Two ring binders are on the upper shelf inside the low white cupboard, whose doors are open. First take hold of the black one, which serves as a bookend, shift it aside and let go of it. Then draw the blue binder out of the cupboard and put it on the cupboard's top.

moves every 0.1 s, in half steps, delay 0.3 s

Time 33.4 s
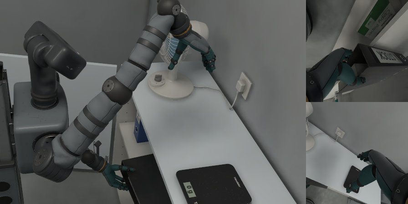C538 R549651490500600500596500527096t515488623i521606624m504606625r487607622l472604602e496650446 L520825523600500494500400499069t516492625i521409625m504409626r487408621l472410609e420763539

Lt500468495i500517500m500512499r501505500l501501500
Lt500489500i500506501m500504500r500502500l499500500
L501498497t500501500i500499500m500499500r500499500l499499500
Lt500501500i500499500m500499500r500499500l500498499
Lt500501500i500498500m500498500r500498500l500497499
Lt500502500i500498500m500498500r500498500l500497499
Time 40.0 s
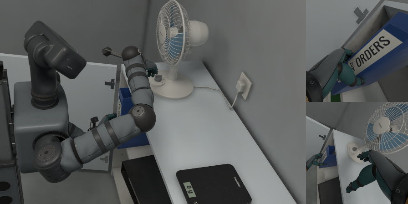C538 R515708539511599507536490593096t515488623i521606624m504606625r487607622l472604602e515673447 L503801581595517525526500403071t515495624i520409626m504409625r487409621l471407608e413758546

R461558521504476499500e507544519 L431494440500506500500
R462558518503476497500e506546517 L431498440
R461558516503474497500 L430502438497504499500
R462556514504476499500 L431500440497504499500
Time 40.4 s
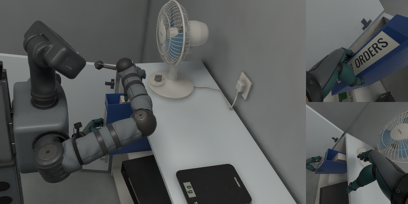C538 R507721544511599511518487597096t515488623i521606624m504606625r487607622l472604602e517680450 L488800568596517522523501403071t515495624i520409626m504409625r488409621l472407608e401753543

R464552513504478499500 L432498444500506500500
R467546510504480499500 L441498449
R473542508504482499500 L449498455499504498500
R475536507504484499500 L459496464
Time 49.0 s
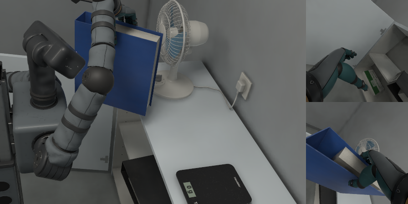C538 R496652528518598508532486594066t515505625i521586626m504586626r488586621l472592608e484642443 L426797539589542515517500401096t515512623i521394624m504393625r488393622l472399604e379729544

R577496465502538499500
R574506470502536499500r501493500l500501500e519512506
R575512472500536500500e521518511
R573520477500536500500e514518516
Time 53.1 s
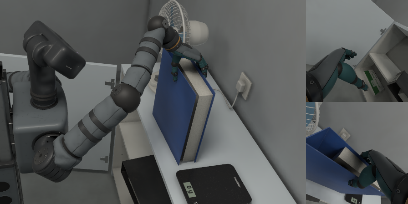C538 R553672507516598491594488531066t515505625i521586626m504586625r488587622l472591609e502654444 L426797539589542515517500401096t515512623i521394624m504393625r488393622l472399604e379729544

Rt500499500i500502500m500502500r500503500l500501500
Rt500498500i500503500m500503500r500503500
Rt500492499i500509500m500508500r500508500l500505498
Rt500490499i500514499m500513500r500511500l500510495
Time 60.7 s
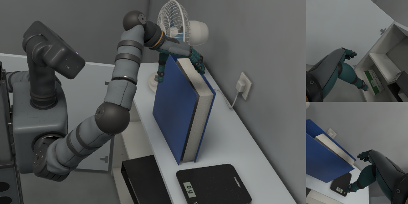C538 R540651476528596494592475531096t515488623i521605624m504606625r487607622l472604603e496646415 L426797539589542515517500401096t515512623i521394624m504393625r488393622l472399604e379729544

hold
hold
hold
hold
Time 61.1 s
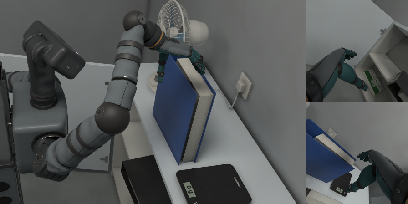C538 R540651476528596494592475531096t515488623i521605624m504606625r487607622l472604603e496646415 L426797539589542515517500401096t515512623i521394624m504393625r488393622l472399604e379729544

hold
hold
hold
hold
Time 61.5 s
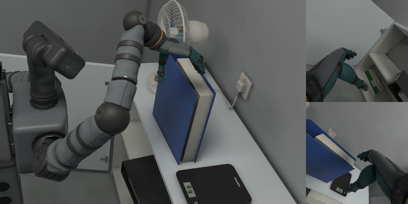C538 R540651476528596494592475531096t515488623i521605624m504606625r487607622l472604603e496646415 L426797539589542515517500401096t515512623i521394624m504393625r488393622l472399604e379729544

done
